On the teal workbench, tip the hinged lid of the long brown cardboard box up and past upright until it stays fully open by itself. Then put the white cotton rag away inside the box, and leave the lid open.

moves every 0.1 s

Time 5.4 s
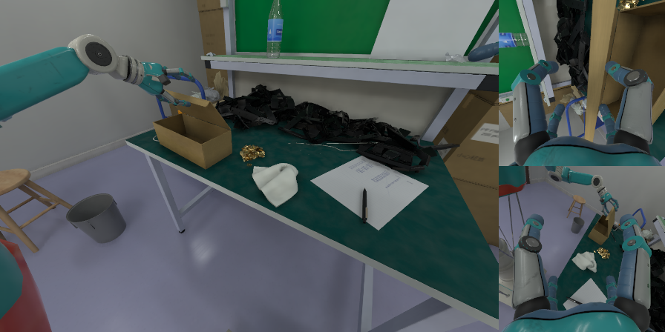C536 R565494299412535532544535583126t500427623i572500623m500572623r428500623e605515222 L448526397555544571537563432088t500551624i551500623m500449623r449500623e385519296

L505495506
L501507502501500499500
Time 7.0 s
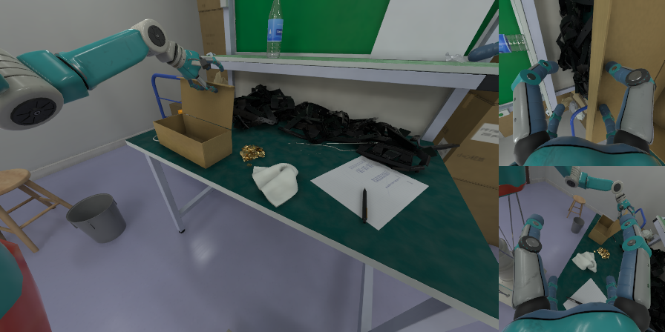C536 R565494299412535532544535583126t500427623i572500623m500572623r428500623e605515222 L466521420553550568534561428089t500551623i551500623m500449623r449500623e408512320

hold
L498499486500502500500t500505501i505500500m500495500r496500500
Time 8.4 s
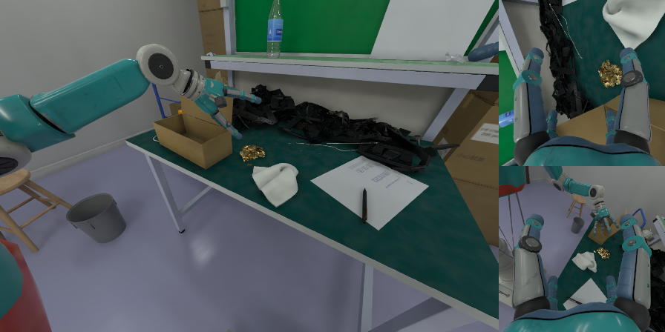C536 R565494299412535532544535583126t500427623i572500623m500572623r428500623e605515222 L495538369569558543501559419126t500573623i573500623m500427623r427500623e401526304

L536522470499510501500
L535524472498509501500
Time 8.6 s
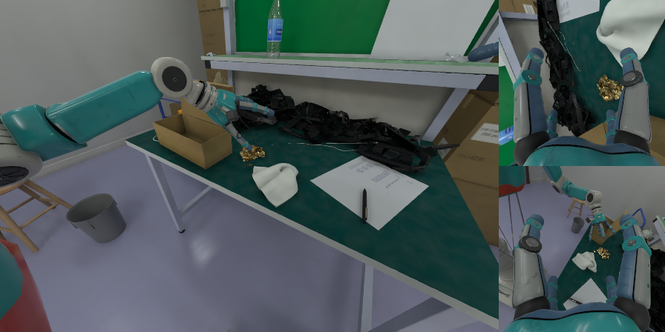C536 R565494299412535532544535583126t500427623i572500623m500572623r428500623e605515222 L503543362572559537495558419126t500573623i573500623m500427623r427500623e405528303

L534527472498509502500
L532528473499508502500
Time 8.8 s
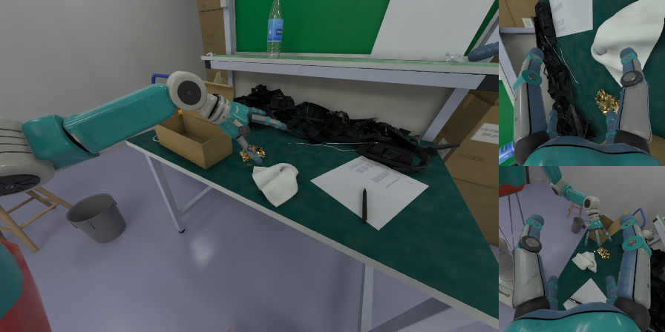C536 R565494299412535532544535583126t500427623i572500623m500572623r428500623e605515222 L510550356573561532488557418126t500573623i573500623m500427623r427500623e410531302

L530526475499508501500
L523519480499506501500
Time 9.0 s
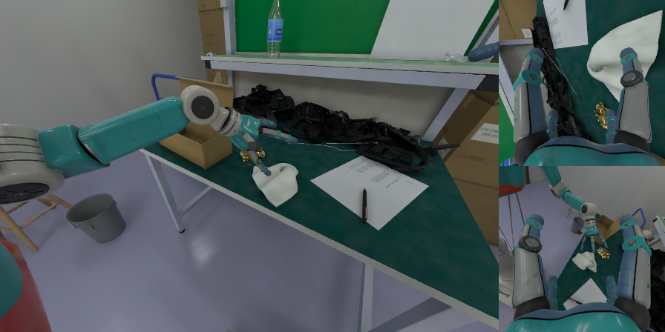C536 R565494299412535532544535583126t500427623i572500623m500572623r428500623e605515222 L517556351574561527484556419126t500573623i573500623m500427623r427500623e414533301

L517513485499504501500
L508506492
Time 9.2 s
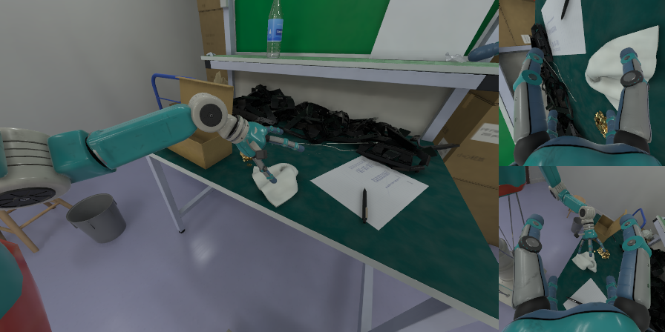C536 R565494299412535532544535583126t500427623i572500623m500572623r428500623e605515222 L520558348574562525481555419126t500573623i573500623m500427623r427500623e417535300

L502501498500501500500
hold
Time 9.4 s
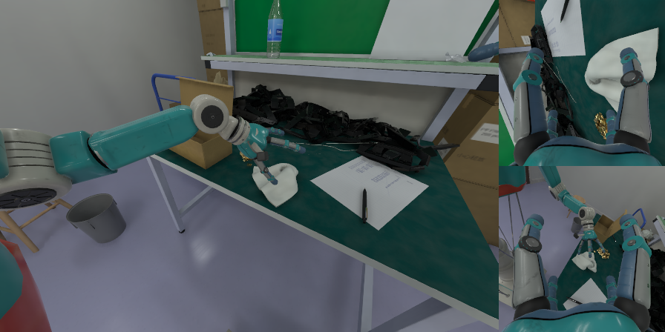C536 R565494299412535532544535583126t500427623i572500623m500572623r428500623e605515222 L520559348574562525481555419126t500573623i573500623m500427623r427500623e417535300

hold
L503507501t500495500i496500500m500504500r504500500
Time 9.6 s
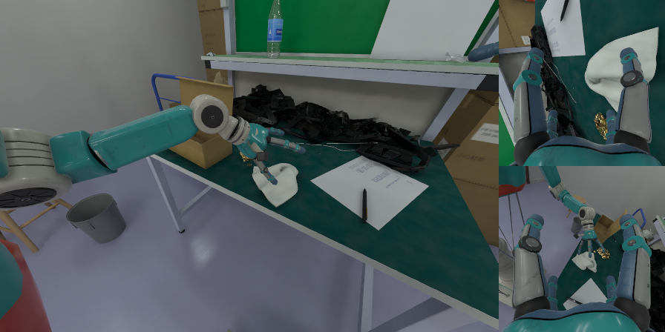C536 R565494299412535532544535583126t500427623i572500623m500572623r428500623e605515222 L520559349574562525481555419126t500573624i573500623m500427623r427500623e417535300

L508517502t500488500i488500500m500512500r512500500
L511524503
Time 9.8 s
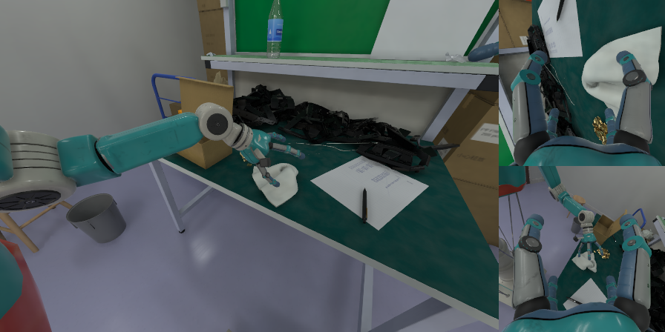C536 R565494299412535532544535583126t500427623i572500623m500572623r428500623e605515222 L522564349574562525481555419117t500565624i565500624m500435624r435500624e419536300

L511526503t500491499i490500499m500510499r510500499
L508524502t500494499i490500499m500510499r510500499
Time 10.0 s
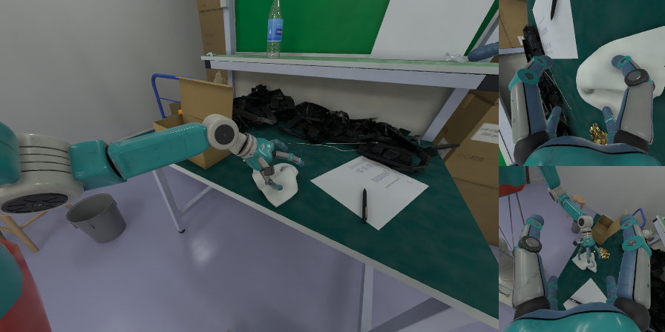C536 R565494299412535532544535583126t500427623i572500623m500572623r428500623e605515222 L525570350575562525481555419106t500560623i560500623m500440623r440500623e422537300

L505519501t500494500i489500500m500511500r511500500
L502511500t500494500i488500500m500512500r512500500
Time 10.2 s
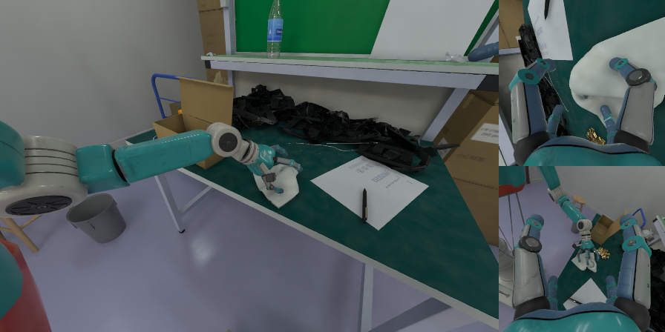C536 R565494299412535532544535583126t500427623i572500623m500572623r428500623e605515222 L526574350574562525481555419096t500556623i553500623m500447623r447500623e424537299

L501506499t500494500i488500500m500512500r512500500
L500503499t500493500i488500500m500512500r512500500
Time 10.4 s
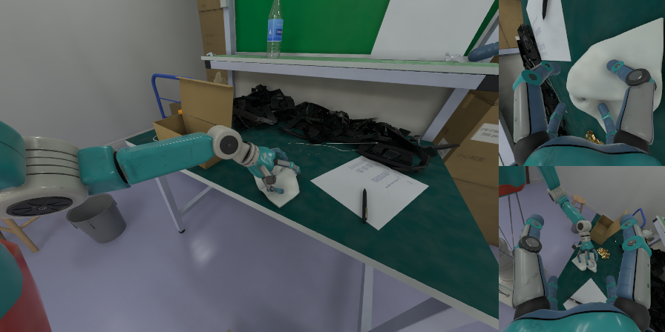C536 R565494299412535532544535583126t500427623i572500623m500572623r428500623e605515222 L526575350575562525481555419085t500553623i546500623m500454623r454500623e424537299

L500503500t500492500i488500500m500512500r512500500
L500504500t500492500i488500500m500512500r512500500
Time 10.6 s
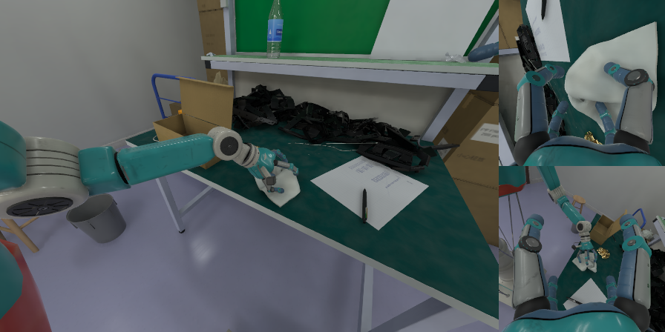C536 R565494299412535532544535583126t500427623i572500623m500572623r428500623e605515222 L526576350575562524481555419074t500548623i540500623m500460623r460500623e425537299

L499503501t500492500i488500500m500512500r512500500
L499503501t500490500i488500500m500512500r512500500
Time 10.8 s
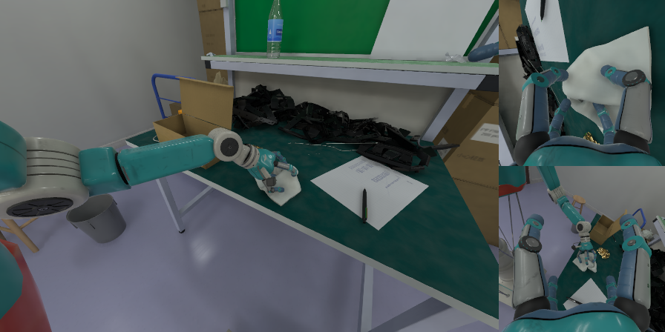C536 R565494299412535532544535583126t500427623i572500623m500572623r428500623e605515222 L526577350575562524481555419062t500543623i533500623m500467623r467500623e425538299

L499504501t500488500i488500500m500512500r512500500
L499503501t500488500i488500500m500512500r512500500
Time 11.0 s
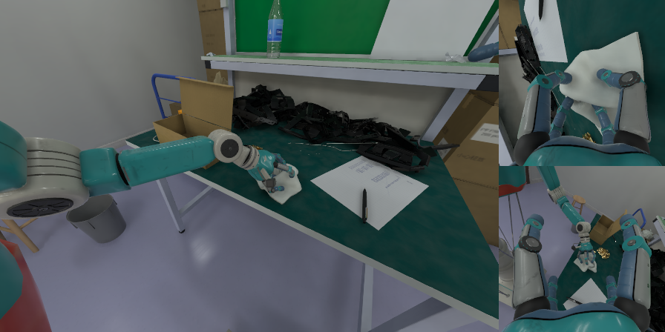C536 R565494299412535532544535583126t500427623i572500623m500572623r428500623e605515222 L526578350575562524481555419048t500535623i527500623m500473623r473500624e425538299

L499503501t500489501i487500500m500513500r513500500
Lt500489501i487500500m500513500r513500500
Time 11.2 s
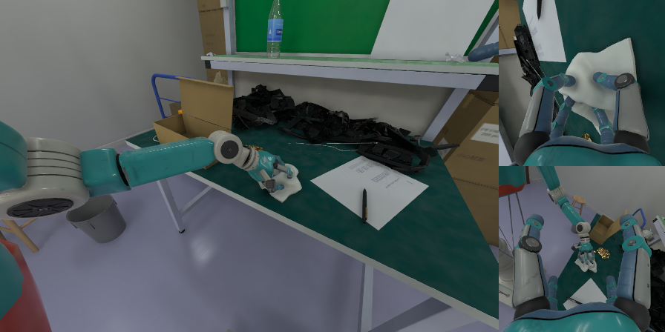C536 R565494299412535532544535583126t500427623i572500623m500572623r428500623e605515222 L526579350575562525481555419035t500529623i520500624m500480624r479500624e425538299

Lt500488500i488500499m500512499r513500499
Lt500487500i493500499m500507499r508500499
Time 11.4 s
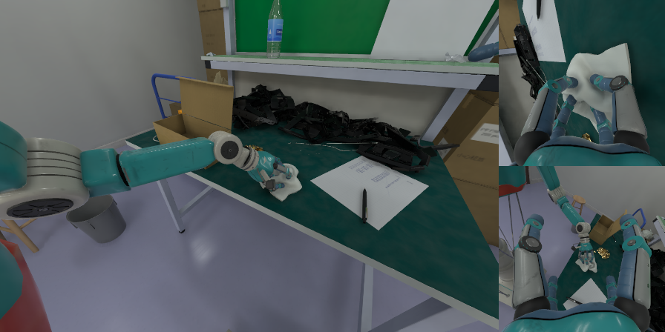C536 R565494299412535532544535583126t500427623i572500623m500572623r428500623e605515222 L526579350574562525481555419026t500524624i516500625m500484625r483500625e425538299

Lt500485499i493500498m500507498r508500498
Lt500490496i484500493m500515493r515500493
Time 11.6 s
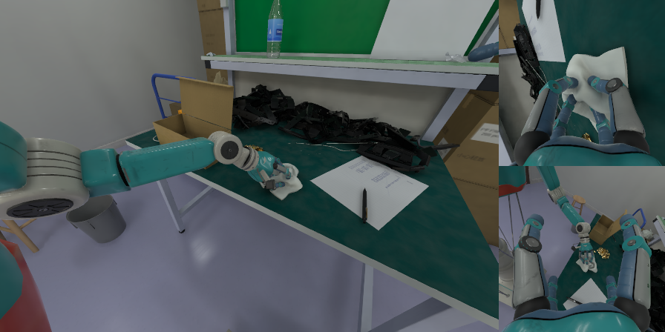C536 R565494299412535532544535583126t500427623i572500623m500572623r428500623e605515222 L526579350574562525481555419022t500520626i516500625m500485625r484500625e425538299

L499490500t500478486i466500478m500533478r534500478
L498476501500498500500t500468476i455500460m500544461r545500460
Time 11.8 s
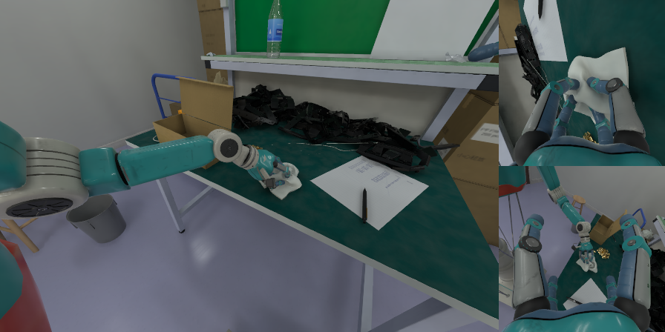C536 R565494299412535532544535583126t500427623i572500623m500572623r428500623e605515222 L525576351574562525481555419016t500518623i513500624m500488624r488500624e425538299

L495462502501497500500t500467475i456500457m500544457r544500457
L493452503501496499500t500469477i457500458m500542458r543500458
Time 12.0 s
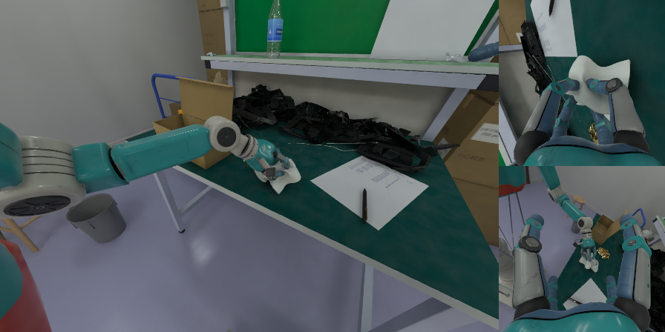C536 R565494299412535532544535583126t500427623i572500623m500572623r428500623e605515222 L524567351574562528483556419014t500517623i512500623m500489623r489500623e423537299

L489447506500496499500r542500459
L484447510500495500500
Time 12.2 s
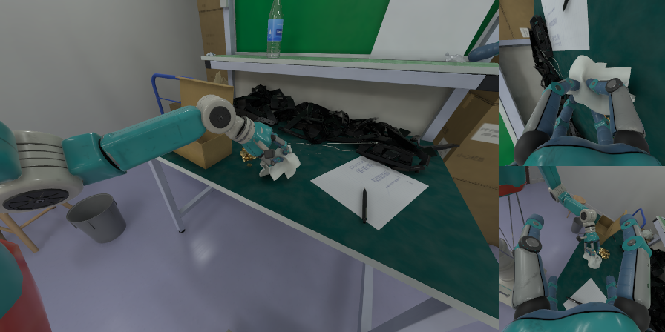C536 R565494299412535532544535583126t500427623i572500623m500572623r428500623e605515222 L522556353573561530487556418014t500517623i512500623m500489623r489500623e421536300

L478450514500495500500
L473454516500494499500
